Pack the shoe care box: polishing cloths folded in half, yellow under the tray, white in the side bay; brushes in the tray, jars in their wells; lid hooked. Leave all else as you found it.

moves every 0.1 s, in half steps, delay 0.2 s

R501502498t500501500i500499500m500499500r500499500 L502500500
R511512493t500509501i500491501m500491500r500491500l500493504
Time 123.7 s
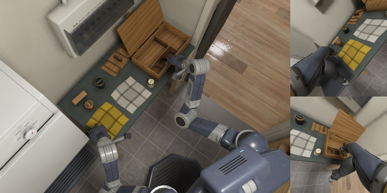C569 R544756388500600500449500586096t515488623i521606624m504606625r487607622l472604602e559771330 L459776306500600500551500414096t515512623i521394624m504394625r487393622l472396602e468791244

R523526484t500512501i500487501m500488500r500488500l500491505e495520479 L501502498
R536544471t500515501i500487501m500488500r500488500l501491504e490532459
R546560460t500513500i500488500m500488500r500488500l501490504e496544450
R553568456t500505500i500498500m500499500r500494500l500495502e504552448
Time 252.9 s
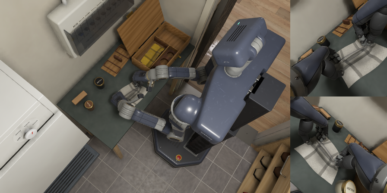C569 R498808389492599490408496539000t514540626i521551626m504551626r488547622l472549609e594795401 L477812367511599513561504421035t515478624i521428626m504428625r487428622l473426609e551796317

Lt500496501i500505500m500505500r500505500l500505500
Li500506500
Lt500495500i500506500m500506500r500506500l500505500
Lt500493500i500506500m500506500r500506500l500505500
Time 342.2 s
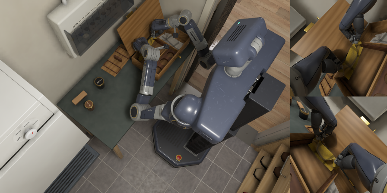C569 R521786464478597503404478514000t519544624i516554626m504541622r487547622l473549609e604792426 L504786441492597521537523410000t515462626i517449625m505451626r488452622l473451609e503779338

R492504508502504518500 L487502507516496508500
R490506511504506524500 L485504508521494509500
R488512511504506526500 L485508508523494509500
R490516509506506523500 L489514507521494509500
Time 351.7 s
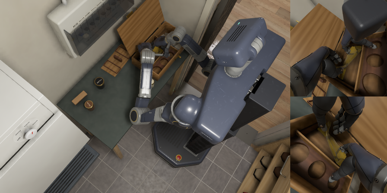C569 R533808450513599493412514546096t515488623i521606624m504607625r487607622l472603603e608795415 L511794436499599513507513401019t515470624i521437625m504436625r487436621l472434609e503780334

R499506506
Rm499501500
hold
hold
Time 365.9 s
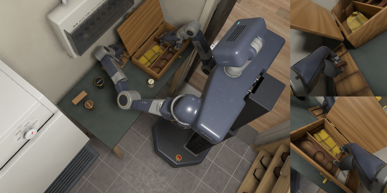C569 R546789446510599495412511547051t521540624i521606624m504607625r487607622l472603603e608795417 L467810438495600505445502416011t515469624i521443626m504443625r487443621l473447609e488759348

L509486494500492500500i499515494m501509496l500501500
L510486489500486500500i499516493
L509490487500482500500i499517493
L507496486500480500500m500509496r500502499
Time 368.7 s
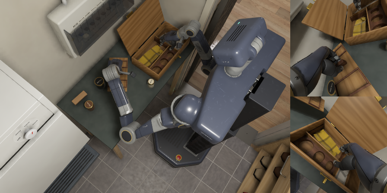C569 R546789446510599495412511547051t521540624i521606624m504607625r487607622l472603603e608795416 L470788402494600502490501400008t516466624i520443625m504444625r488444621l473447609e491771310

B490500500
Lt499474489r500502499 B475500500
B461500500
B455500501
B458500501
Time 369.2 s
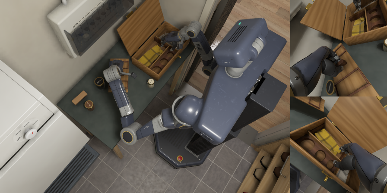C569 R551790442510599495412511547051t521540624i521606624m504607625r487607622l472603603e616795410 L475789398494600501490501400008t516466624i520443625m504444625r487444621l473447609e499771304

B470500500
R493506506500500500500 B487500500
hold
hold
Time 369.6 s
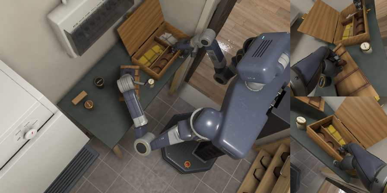C569 R565789431509599495412510547051t521540624i521606624m504607625r487607622l472603603e626795402 L489787387494600502490502400008t515466624i520443625m504444625r487444621l473447609e509771296

R500502500
hold
hold
hold
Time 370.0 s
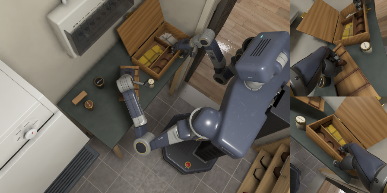C569 R563790432510599495412511546051t521540624i521606624m504607625r487607622l472603603e626795402 L487788388494600502491501400008t515466624i520443625m504444625r487444621l473447609e509771296

hold
hold
hold
R507500496500502502500t497485501i500492501m500495500r500496500l500497502 L507498502500506500500
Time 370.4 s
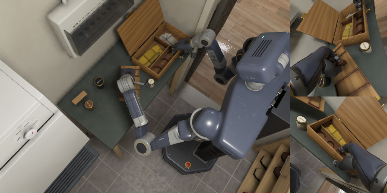C569 R564789432509599495412511546051t521540624i521606624m504607625r487607622l472603603e626795402 L488788388494600502491501400008t515466624i520443625m504444625r487444621l473447609e509771296

R511498493501504504500t494473501i500483502m500488500r500488500l500490505 L509498510500512500500
R514496490503504503500i500485501m500488500r500488500 L514496517500518500500
R516496488503506505500t497487499i500488500m500488500r500488500l500490504 L520496524500522502500
R516496488503506505500i500490500m500488500r500488500l500489502 L524496529500526502500
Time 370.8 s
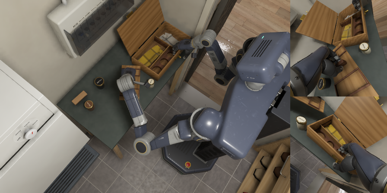C569 R565789431508600496413509548059t517521625i521593626m504598625r487598622l472597606e627796400 L489788389494600502485501401008t515466624i520443625m504444625r487444621l473447609e507769298

R516496490503506505500i500496500m500488500r500488500l500490501 L525496535502526500500
R513496493i500496500m500495500r500495500l500495500 L526496539502524500500
R509498494500502502500t500498500i500500499r500496500 L528498541500524500500
R505500497500502502500t500505500i500497500m500500499r500498500 L530500546500524500500
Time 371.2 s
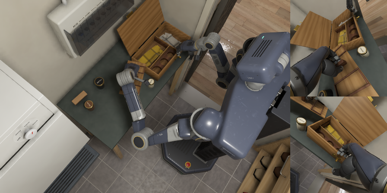C569 R568788429504600498415504552054t515514624i521583626m504583625r487583622l472583609e629796395 L494787396495600504466502406008t515466624i520443625m504444625r487444621l473447609e505766305

Rt499500500i500499500m500497500 L532502554500524500500
Rt500505500i500496500m500498500 L535502559502524501500e491476556
Rt500498500i500499500m500498500 L538502563502524501500t498475489i500515494m501510495e494474559
L538502565500524500500e499474566
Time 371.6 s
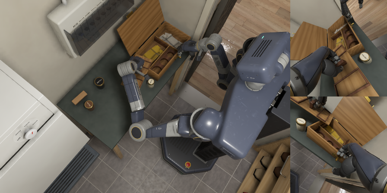C569 R568787429503600498415503553051t515515624i521580625m504582625r488581622l472583609e630796393 L500787407495600504450501414008t515466624i520443625m504444625r487444621l473447609e503762316

R501502498i500501500 L539502569500520500500e504476569
Ri500501500 L539502569502514500500e510478566
L539502567502510500500e513478563
L538502565500506500500
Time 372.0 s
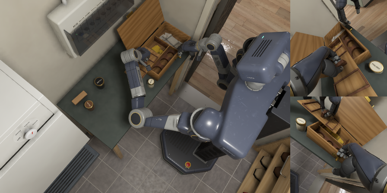C569 R568788429503600498415503553051t515514624i521579625m504581625r488581622l472583609e630796393 L507787420496600505437501422008t515466624i521443625m505444625r487444621l473447609e503758327

L538506565500506502500
L535508561
L534508556502504500500
L526508541
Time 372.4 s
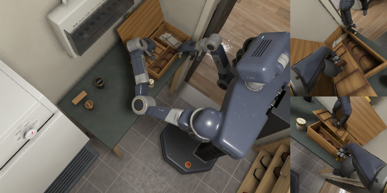C569 R568787429503600498415503553051t515514624i521580625m504580625r488581622l472583609e630796393 L517788437496600505432501427008t515467624i521443625m505444625r487444621l473447609e508752344

L519508528
L510504514
hold
hold
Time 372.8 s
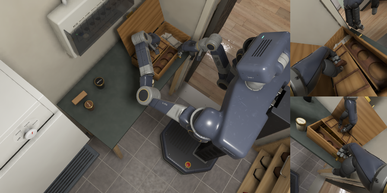C569 R568787429503600498415503553051t515514624i521580625m504580625r488581622l472583609e630796393 L521790445497600505431502428008t515467624i521443625m505444625r487444621l473447609e512750351

hold
L500502500500498502500t500474490i499514495
L500504502500494502500
L500510502502494500500
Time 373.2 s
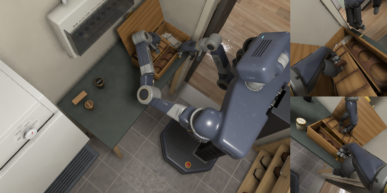C569 R568787429503600498415503553051t515514624i521580625m504580625r488581622l472583609e630796393 L521790446497600506431502428008t515467624i521443625m505444625r487444621l473447609e512750351

L500516500502494500500
L500522498
L501524498
L501520498
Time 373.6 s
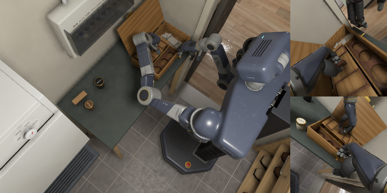C569 R568787429503600498415503553051t515514624i521580625m504580625r488581622l472583609e630796393 L521792446496600507434502425008t515466624i520443626m505444625r487444621l473447609e513752350

L501514498
hold
hold
hold
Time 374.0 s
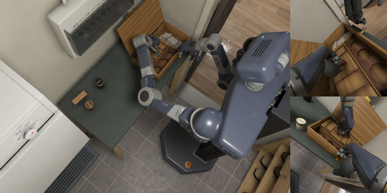C569 R568787429503600498415503553051t515514624i521580625m504580625r488581622l472583609e630796393 L521796446496600506434502425008t515466624i520443626m505444625r487444621l473447609e513753350

L497502497500500498500
L494504493500502498500
L497502495500502498500
hold
L501504498
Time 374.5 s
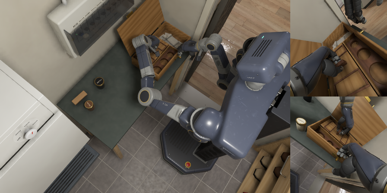C569 R568787429503600498415503553051t515514624i521580625m504580625r488581622l472583609e630796393 L520797446497600506434503425008t515466624i520443626m505444625r487444621l473447609e513754350

L501508498
L501510498
L501508498
L502510500
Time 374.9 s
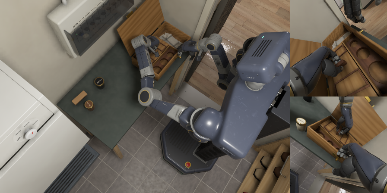C569 R568787429503600498415503553051t515514624i521580625m504580625r488581622l472583609e630796393 L520798445498600506434503425008t515466624i520443626m505444625r487444621l473447609e514754350

L500510500
hold
hold
hold
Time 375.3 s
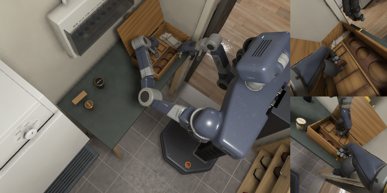C569 R568787429503600498415503553051t515514624i521580625m504580625r488581622l472583609e630796393 L520800446498600506434503425008t515466624i520443626m505444625r487444621l473447609e514755350

L501502498
L501506498
L501508498
L501506498
hold
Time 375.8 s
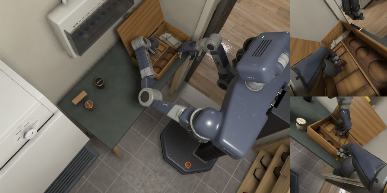C569 R568787429503600498415503553051t515514624i521580625m504580625r488581622l472583609e630796393 L520800446498600506434503425008t515467624i520443626m505444625r487444621l473447609e514755350

hold
L501508498t500486496i500507498m500506498r500501500
Lt500499500i500501500m500501500r500500501
Lt500501500i500498500m500498500r500498500l500498500
Lt500502500i500497500m500497500r500497500l500497500
Lt500503500i500496500m500496500r500496499l500495500
Lt500507500i500492500m500492500r500491500l500491500
Lt500512500i500489500m500488500r500490500l499487501
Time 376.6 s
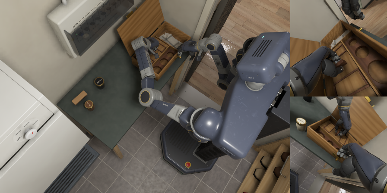C569 R568788429503600498415503553051t515514624i521580625m504580625r488581622l472583609e630796393 L520801445498600506434503425013t515469624i521441626m505442625r487442621l473445609e514755350

Lt500512500m499491500r500490501l500490501
Lt500509500l500490500
Lt500506500
hold
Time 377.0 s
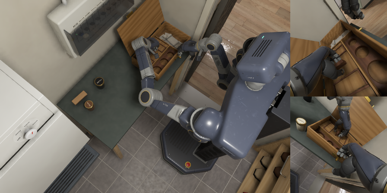C569 R568787429503600498415503553051t515514624i521580625m504580625r488581622l472583609e630796393 L520801445498600506434503425036t515480624i521429626m504430625r487430622l473432610e514755350

Lt500502500
Lt500500499
Lt500499500
Lt500497500i500500499
hold
Lt500496500i500502499m500501499
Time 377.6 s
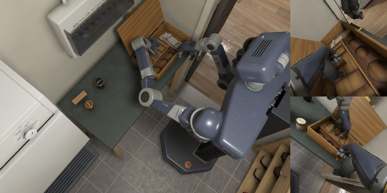C569 R568787429503600498415503553051t515514624i521580625m504580625r488581622l472583609e630796393 L520801445498600506434503425039t515483624i521429626m504429626r487429622l473426609e514755350

Lt501491499i500505499m500502499
Lt501485498i500508499m500504499
L502490500t501489498i500505499m500502499r500499500e494490499
L500472500t500499500i500498500m500498500r500498500l500498500
L500458498t499510502i500491501m500494501r500497500l500497500
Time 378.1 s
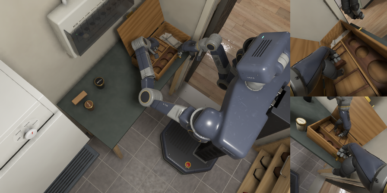C569 R568787429503600498415503553051t515514624i521580625m504580625r488581622l472583609e630796393 L520801445498600506434503425026t516473623i521434624m504431625r487429622l473426609e514755350

L500456498t499512502i500491501m500494501
L499458496
L497458497
L497468497
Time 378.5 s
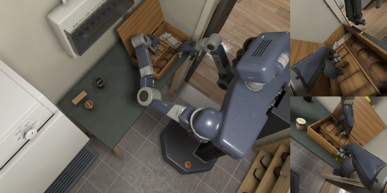C569 R568787429503600498415503553051t515514624i521580625m504580625r488581622l472583609e630796393 L520792445498600506434503425037t515478624i521427625m504426625r487426622l473424609e512751350

L500484498
hold
hold
L496496493499494494500
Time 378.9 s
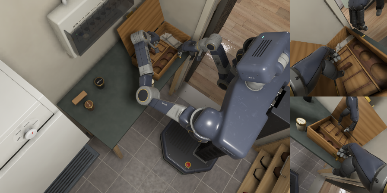C569 R568787429503600498415503553051t515514624i521580625m504580625r488581622l472583609e630796393 L519787445498600506434503425040t515481624i521426625m504426625r487425622l473424609e511749350

L488490486499488488500
L481484480500482482500
L475480475498478476500
L474478476498478474500
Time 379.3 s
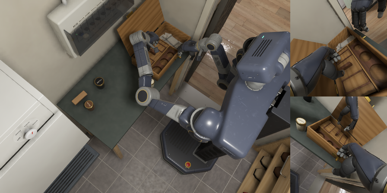C569 R568787429503600498415503553051t515514624i521580625m504580625r488581622l472583609e630796393 L518785443503600506439506421040t515481624i521426625m504426625r487425622l473424609e509751347

L476482477496478474500
L476484477496476474500e485506473
L474484477498476474500
L472486476498476474500
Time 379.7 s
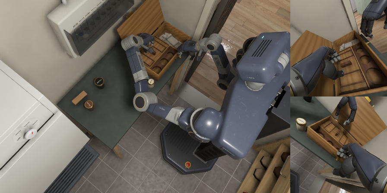C569 R568787429503600498415503553051t515514624i521580625m504580625r488581622l472583609e630796393 L513781439519598505453514413040t515481624i521426625m504426625r487425622l473424609e508752343

L474488476498476474500
L472490478498476474500
L472488478498478474500
L472490476496478474500
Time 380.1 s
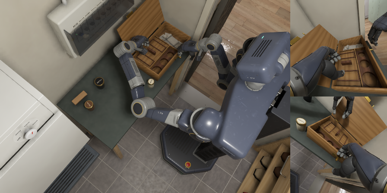C569 R568787429503600498415503553051t515514624i521580625m504580625r488581622l472583609e630796393 L508778434537592509473520406040t515481624i521426625m504426625r487425622l473424609e505755337

L470492476496476476500
L468494479498476476500
L469494483498476474500
L471494482498476474500
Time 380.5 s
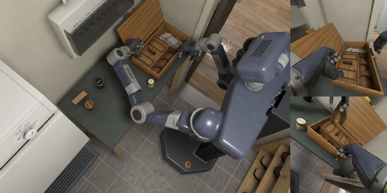C569 R568787429503600498415503553051t515514624i521580625m504580625r488581622l472583609e630796393 L502775430552584514494520402040t515481624i521426625m504426625r487425622l473424609e505758331

L473494484498476474500
L474494488498478474500
L475494492496478476500
L476496493496476476500e500508482
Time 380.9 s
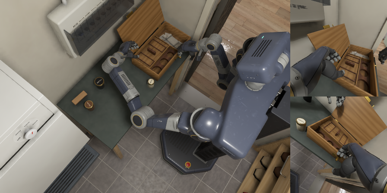C569 R568787429503600498415503553051t515514624i521580625m504580625r488581622l472583609e630796393 L495773427566571525519517403040t515481624i521426625m504426625r487425622l473424609e505762326

L480498493498476474500e502510481
L480498494498476474500
L479496497498476474500
L477498499498476476500
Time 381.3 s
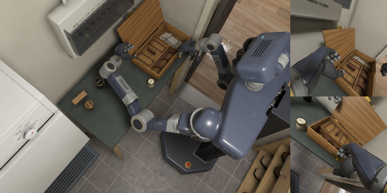C569 R568787429503600498415503553051t515514624i521580625m504580625r488581622l472583609e630796393 L490771426573558536538509408040t515481624i521426625m504426625r487425622l473424609e506765322

L476498502498476476500
L478498503498476474500
L478500503498476474500
L479500505498478474500
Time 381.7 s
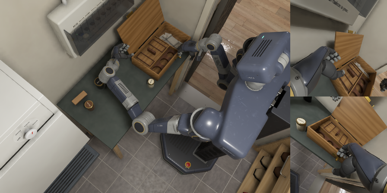C569 R568787429503600498415503553051t515514624i521580625m504580625r488581622l472583609e630796393 L484770427575545549555499416040t515481624i521426625m504426625r487425622l473424609e507767320

L479500507498478474500
L478500509496476476500
L478500511496476476500
L479500513498476474500
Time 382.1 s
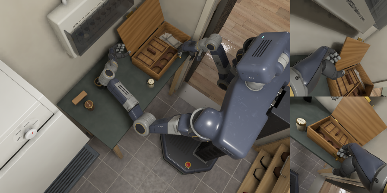C569 R568787429503600498415503553051t515514624i521580625m504580625r488581622l472583609e630796393 L479769429573531561567485427040t515481624i521426625m504426625r487425622l473424609e508769320

L479500517498476474500
L480498519498478476500
L480498519497480480500
L485498514498484484500e494492501
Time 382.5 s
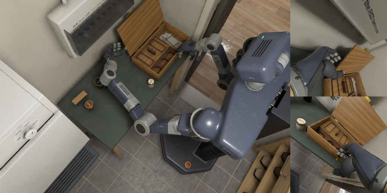C569 R568787429503600498415503553051t515514624i521580625m504580625r488581622l472583609e630796393 L474768432567520571574471439040t515481624i521426625m504426625r487425622l473424609e509769320

L492498510500490490500e494494499
L495500505499494494500
hold
hold
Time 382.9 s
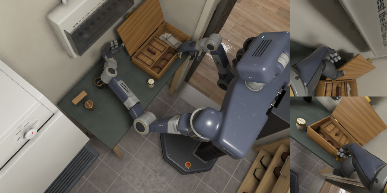C569 R568788429503600498415503553051t515514624i521580625m504580625r488581622l472583609e630796393 L470767436560513579576461448040t515481624i521426625m504426625r487425622l473424609e508768322

hold
R508500498 L511502510t500496500r500502500l500502500
R514498497500502498500 L517502521t501492499i500502500m500501500
R515496494 L520502524t500497500i500500501
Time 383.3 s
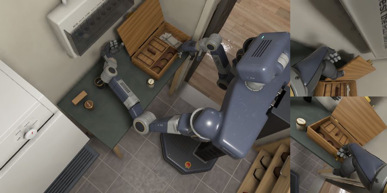C569 R568787429503600498415503553051t515514624i521580625m504580625r488581622l472583609e630796393 L470767436560513579576460449040t515481624i521426625m504426625r487425622l473424609e508768322

R513496495 L520502522t500494499i500503500m500502500
R513498495500502498500 L520502524t500504500i500501500
R511498495 L520502522
R508498498 L513500513
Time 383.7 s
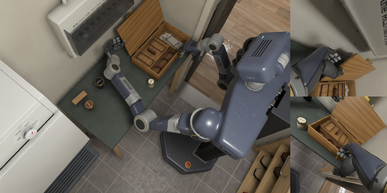C569 R572786428504600498416505554051t515514624i521580625m504580625r488581622l472583609e630796393 L475768442560513579576460449031t515474624i521428625m504427625r487427622l473425609e509768325

hold
hold
hold
hold
Lt500497500i500504500m500504500r500505500l500504500
